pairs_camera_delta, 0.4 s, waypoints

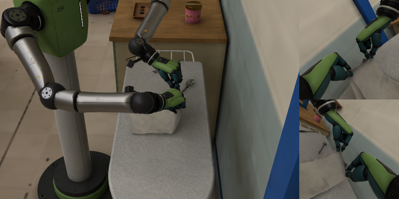R 97 33 1417, 31 53 79, 67 -71 22, 0, tips 12 40 125, 17 52 126, 6 45 62, -10 43 56, -22 42 51. L 103 -42 1481, 38 84 39, -78 7 62, 0, tips 13 -41 126, 16 -54 126, 6 -46 63, -10 -43 56, -22 -42 51. Camera 1924, -1 -78 -62

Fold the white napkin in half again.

R: position x=-11 y=-63 z=-50 rotation rx=-5.0 ry=+0.1 rz=+7.8 thumb thumb_x=+6 thumb_y=+20 thumb_z=-8 index index_x=+4 index_y=-20 index_z=-8 middle middle_x=+0 middle_y=-1 middle_z=+1 ring ring_x=+0 ring_y=+0 ring_z=+0 little little_x=+1 little_y=-1 little_z=+1 | L: position x=-11 y=-55 z=-43 rotation rx=+4.4 ry=-0.2 rz=+7.4 thumb thumb_x=+3 thumb_y=-23 thumb_z=-9 index index_x=+4 index_y=+23 index_z=-10 middle middle_x=+0 middle_y=+0 middle_z=+0 ring ring_x=+0 ring_y=+0 ring_z=+0 little little_x=+0 little_y=+0 little_z=+0
